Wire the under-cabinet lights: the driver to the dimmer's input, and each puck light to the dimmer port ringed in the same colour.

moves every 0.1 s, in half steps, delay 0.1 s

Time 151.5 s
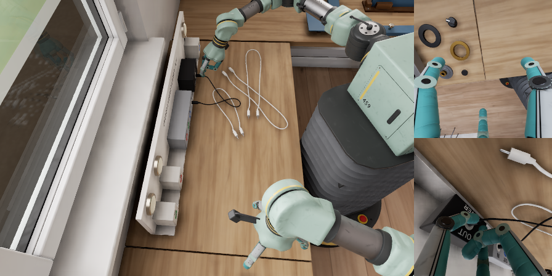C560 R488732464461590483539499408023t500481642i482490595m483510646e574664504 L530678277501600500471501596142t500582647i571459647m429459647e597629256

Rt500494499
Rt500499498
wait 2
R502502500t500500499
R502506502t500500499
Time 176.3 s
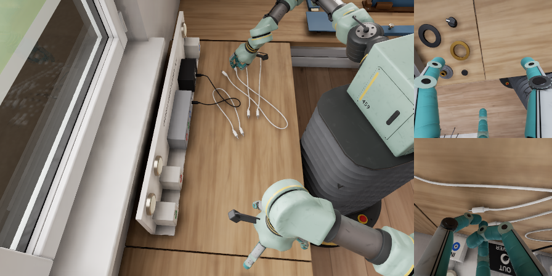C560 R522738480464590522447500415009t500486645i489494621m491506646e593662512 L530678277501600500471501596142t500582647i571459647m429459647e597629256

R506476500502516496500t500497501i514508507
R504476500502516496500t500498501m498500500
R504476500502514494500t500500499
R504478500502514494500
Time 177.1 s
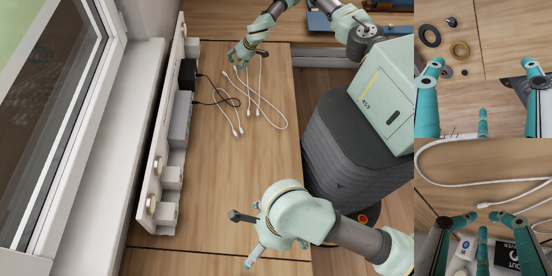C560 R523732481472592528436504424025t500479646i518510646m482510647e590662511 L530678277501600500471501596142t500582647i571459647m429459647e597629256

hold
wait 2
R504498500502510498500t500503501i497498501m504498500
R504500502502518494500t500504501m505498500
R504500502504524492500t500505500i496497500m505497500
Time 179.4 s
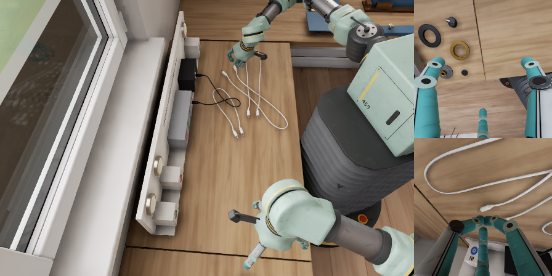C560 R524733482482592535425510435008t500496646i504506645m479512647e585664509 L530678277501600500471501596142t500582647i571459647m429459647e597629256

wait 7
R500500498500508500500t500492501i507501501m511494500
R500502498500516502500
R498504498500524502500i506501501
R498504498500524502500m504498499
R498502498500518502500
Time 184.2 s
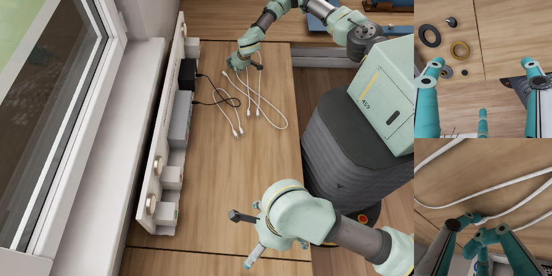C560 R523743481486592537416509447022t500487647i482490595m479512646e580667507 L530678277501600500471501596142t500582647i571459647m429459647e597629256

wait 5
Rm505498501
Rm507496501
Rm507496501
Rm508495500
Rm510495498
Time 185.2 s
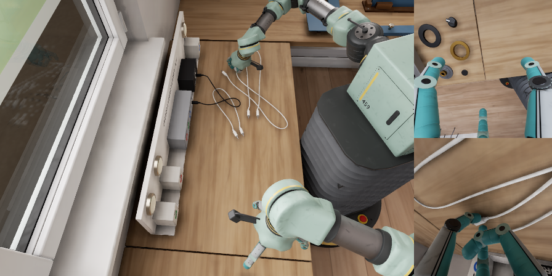C560 R523743481486592537416509447017t500487647i482490595m485508648e580667507 L530678277501600500471501596142t500582647i571459647m429459647e597629256

Rm509495498
Rm511494496
Rm512493495
Rm513492493
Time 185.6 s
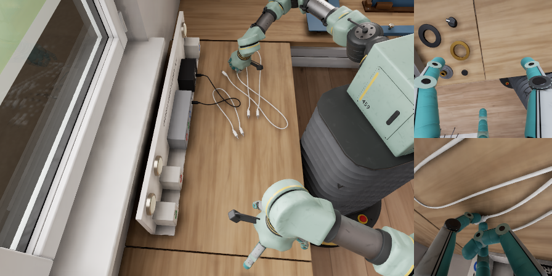C560 R523743481486592537416509447013t500487647i482490595m491506648e580667507 L530678277501600500471501596142t500582647i571459647m429459647e597629256

Rm514490491
R504498500m511490491
Rm508489492
hold
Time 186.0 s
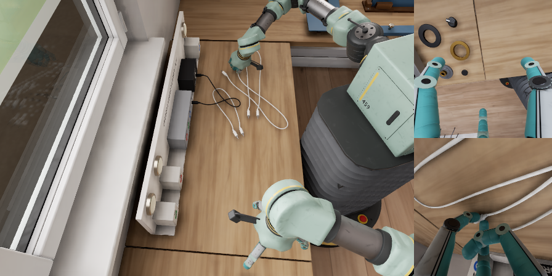C560 R523743481486592537416509447011t500484648i482490595m497504645e580667507 L530678277501600500471500596142t500582647i571459647m429459647e597629256

hold
R502492500
R502484500
R502470500
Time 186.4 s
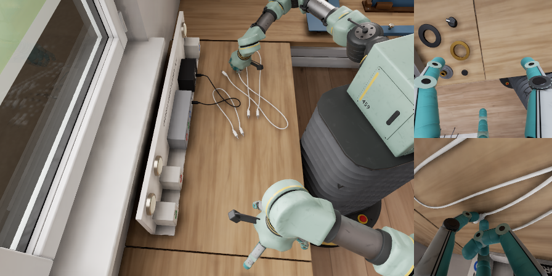C560 R523743481486592537416509447012t500483649i482490595m498503644e580667507 L530678277501600500471500596142t500582647i571459647m429459647e597629256

R502460500
R502464500m493506505
hold
hold
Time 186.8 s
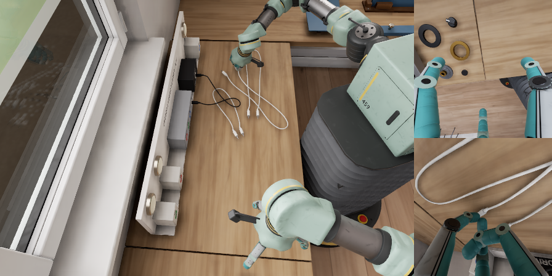C560 R523738482486592537416509447007t500486648i482490595m499500643e581666507 L530678277501600500471501596142t500582647i571459647m429459647e597629256

hold
hold
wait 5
Rm492505501
Rm493504500
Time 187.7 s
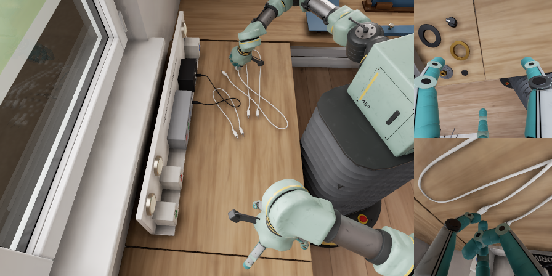C560 R523737482486592537416509447010t500487647i482490595m494503646e581666507 L530678277501600500471501596142t500582647i571459647m429459647e597629256

Rm493504500
Rm492505500
Rm491505501
Rm492504501
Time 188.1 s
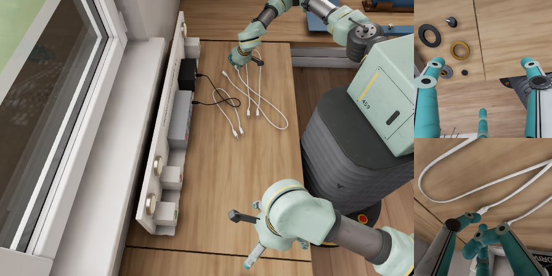C560 R523737482486592537416509447018t500487647i482490595m485509646e581666507 L530678277501600500471501596142t500582647i571459647m429459647e597629256

hold
hold
hold
R504500500500488496500
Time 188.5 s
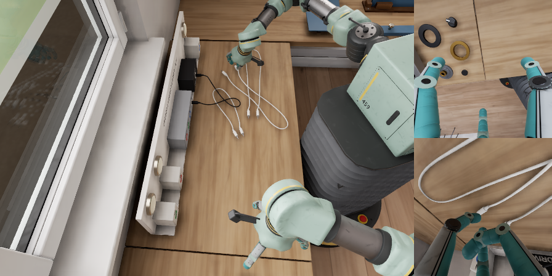C560 R523737482486592537416509447022t500487647i482490595m479512647e581666507 L530678277501600500471501596142t500582647i571459647m429459647e597629256

R506502500502476490500
R508506500504468486500
R508508500504464484500
R510508500504464484500
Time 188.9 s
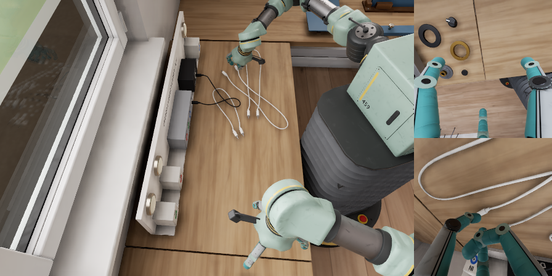C560 R524738482486592536423513437022t500487647i482490595m479512647e582665508 L530678277501600500471501596142t500582647i571459647m429459647e597629256

R510506500504464484500
R508504500
R506500500502486494500
hold
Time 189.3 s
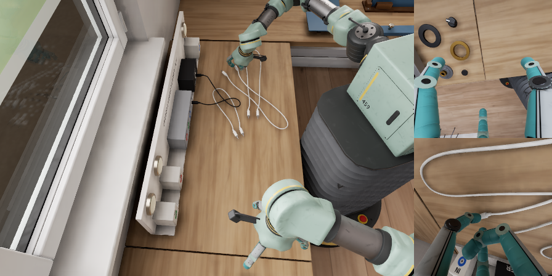C560 R525740482487593536437520425022t500487647i482490595m479512647e582666508 L530678277501600500471501596142t500582647i571459647m429459647e597629256

hold
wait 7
R502506498
R504516498
R504522498
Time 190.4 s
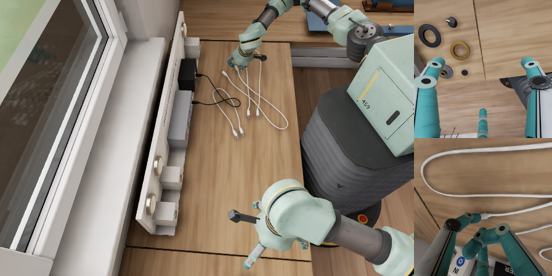C560 R525741482488593536438521425022t500487647i482490595m479512647e582666508 L530678277501600500471501596142t500582647i571459647m429459647e597629256

R504520500
hold
hold
hold
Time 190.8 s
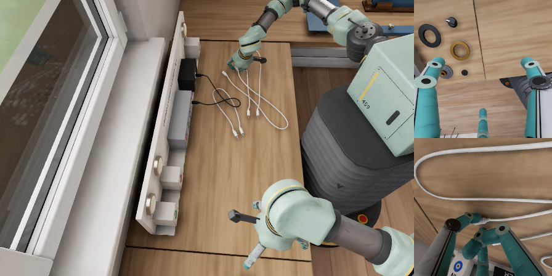C560 R525744482488593536438521425022t500487647i482490595m479512647e581667507 L530678277501600500471501596142t500582647i571459647m429459647e597629256

hold
hold
R502498498
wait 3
Rm507497500
Rm507496501
Rm507496501
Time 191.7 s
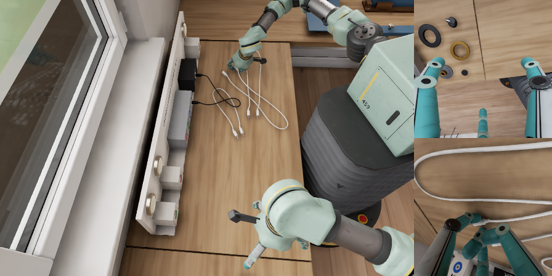C560 R525744482488593536438521425020t500487647i482490595m481511647e581667507 L530678277501600500471501596142t500582647i571459647m429459647e597629256

Rm507496500
Rm508495500
Rm508496500
R504498500m509496499
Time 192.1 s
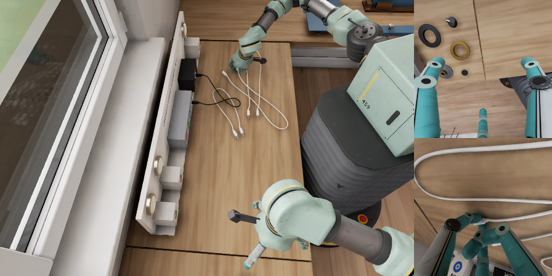C560 R525744481487593536438521425016t500487647i482490595m487507649e581667507 L530678277501600500471500596142t500582647i571459647m429459647e597629256

Rm511496497
hold
Rm509497497
Rt500502499m507497497
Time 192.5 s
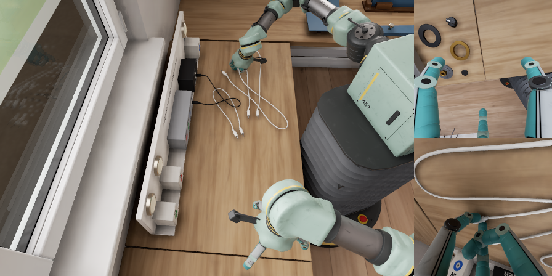C560 R525744481487592536438520425015t500486648i482490595m490506650e581666507 L530678277501600500471500596142t500582647i571459647m429459647e597629256

hold
Rm506497497
hold
R504502500500500500500
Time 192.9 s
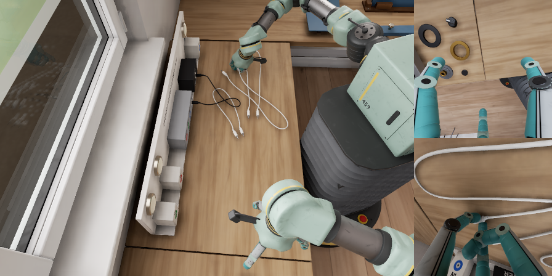C560 R525744481487592536438520425014t500486647i482490595m490506650e581666507 L530678277501600500471500596142t500582647i571459647m429459647e597629256

R506502502496500506500m506497498
R506504502494500512500
R508504502490500518500t500503499m505497498
R508506502490500520500
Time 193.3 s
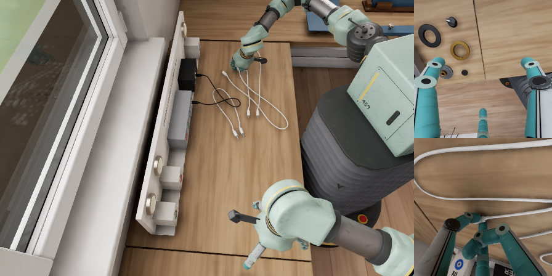C560 R525744482483592534437516424014t500486647i482490595m490506650e583666508 L530678277501600500471500596142t500582647i571459647m429459647e597629256

Rm504497498
hold
Rm504496498
R502504500498500500500
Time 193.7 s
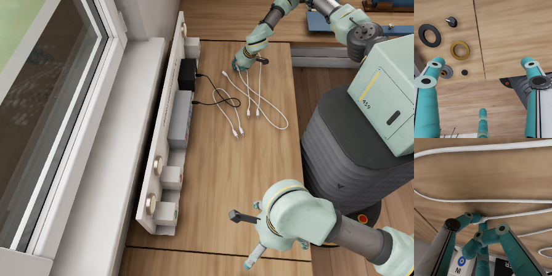C560 R525744482476592531436509424014t500487647i482490595m490506650e587664510 L530678277501600500471500596142t500582647i571459647m429459647e597629256

hold
Rt501502499m505496499
Rt501502499
hold
hold
